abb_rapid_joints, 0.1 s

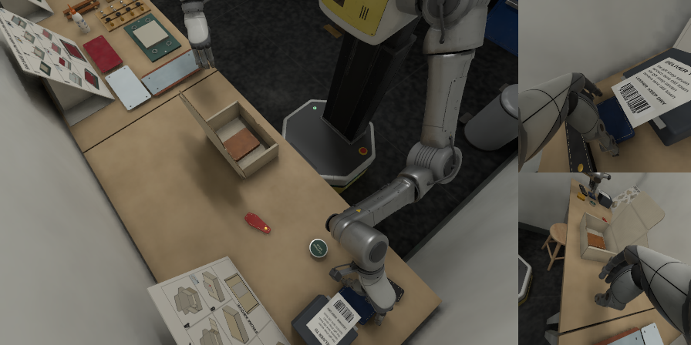R joints 21 78 -32 138 74 -53 1, 472 -269 944, 0 0 -100, 53 85 0, 31, tips 15 27 134, 25 74 136, 7 74 135, -11 74 131. L joints 19 38 -6 84 0 -93 98, 610 605 829, 21 2 -98, 3 -100 -1, 74, tips 9 10 133, 16 -112 134, 7 -47 80, -11 -43 72. Torso joints 740. Base. Camera 775 445 1654, -21 -34 -91, -78 62 -5
T_ROB_R: MoveAbsJ [21.0,78.4,-31.7,138.0,74.1,-52.7,1.2], vmax, fine, tool0;
T_ROB_R: g_MoveTo 30.7;
T_ROB_R: Set_thumb [14.7,27.1,134.5];
T_ROB_R: Set_index [25.1,74.2,135.5];
T_ROB_R: Set_middle [6.7,73.8,135.0];
T_ROB_R: Set_ring [-11.3,73.9,130.9];
T_ROB_L: MoveAbsJ [18.9,38.0,-6.5,84.4,0.4,-93.3,98.2], vmax, fine, tool0;
T_ROB_L: g_MoveTo 74.0;
T_ROB_L: Set_thumb [8.7,10.4,132.9];
T_ROB_L: Set_index [16.4,-112.1,134.3];
T_ROB_L: Set_middle [6.7,-47.3,80.0];
T_ROB_L: Set_ring [-11.1,-43.1,71.6];
Set_torso [739.7];
Set_base [0.0,0.0,0.0];

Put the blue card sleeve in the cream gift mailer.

T_ROB_R: g_MoveTo 30.8;
T_ROB_R: Set_thumb [14.3,27.3,134.4];
T_ROB_R: Set_index [25.1,74.1,135.5];
T_ROB_L: MoveAbsJ [18.5,37.3,-6.9,83.0,-0.3,-91.7,98.9], vmax, fine, tool0;
T_ROB_L: g_MoveTo 73.7;
T_ROB_L: Set_thumb [8.3,9.8,133.0];
T_ROB_L: Set_index [16.1,-111.7,134.3];
T_ROB_L: Set_middle [6.7,-47.4,80.1];
T_ROB_L: Set_ring [-11.1,-43.1,70.8];
Set_base [0.0,0.1,0.0];
